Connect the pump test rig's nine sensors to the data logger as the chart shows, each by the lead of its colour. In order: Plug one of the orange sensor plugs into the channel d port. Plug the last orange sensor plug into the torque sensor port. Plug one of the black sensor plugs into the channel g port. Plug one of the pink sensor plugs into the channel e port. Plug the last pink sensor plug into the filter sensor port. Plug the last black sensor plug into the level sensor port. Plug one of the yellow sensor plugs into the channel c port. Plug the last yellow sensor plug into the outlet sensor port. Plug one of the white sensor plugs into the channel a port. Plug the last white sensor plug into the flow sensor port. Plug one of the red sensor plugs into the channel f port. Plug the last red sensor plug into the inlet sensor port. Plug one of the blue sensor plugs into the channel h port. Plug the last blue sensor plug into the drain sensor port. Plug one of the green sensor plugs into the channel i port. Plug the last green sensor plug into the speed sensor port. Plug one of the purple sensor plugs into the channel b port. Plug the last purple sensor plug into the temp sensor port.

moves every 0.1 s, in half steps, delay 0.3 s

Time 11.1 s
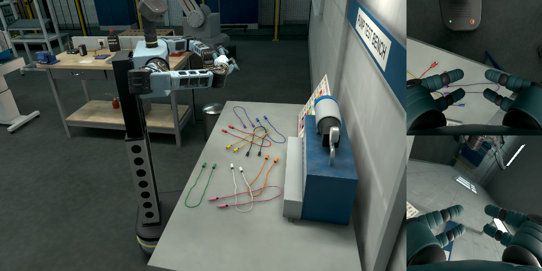C530 R529611607537485592453412505029t519477609i519523609m481523609r481477609e438605530 L498680700500600500490500600029t519523609i519477610m481477610r481523610e467626770

R519772581427528568500e597580521
R478706599394494529500e596564530
R444656604378458508500e595550536
R418622598374430499500e594540542
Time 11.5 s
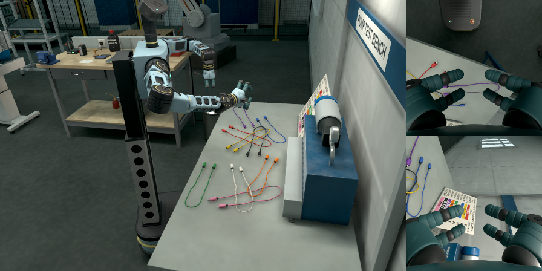C530 R547662613566524571516403518029t519477609i519523609m481523609r481477609e453621531 L498680700500600500490500600029t519523609i519477610m481477610r481523610e467626770

R399598582379410500500e592534548
R387576563388398500500
R381558543399390505500
R383540523410388506500
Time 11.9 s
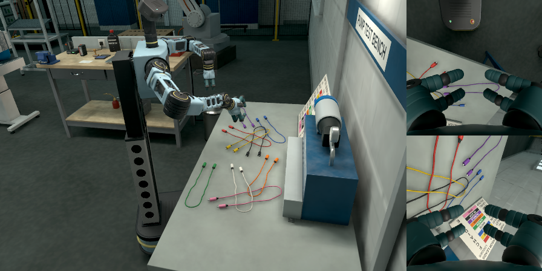C530 R536687628547568556500437577029t519477609i519523609m481523609r481477609e468629537 L498680700500600500490500600029t519523609i519477610m481477610r481523610e467626770

R394524506419390510500e570508554
R405512494430396512500e561506550
R419502487442408512500e551504547
R436496482452422513500e542502539
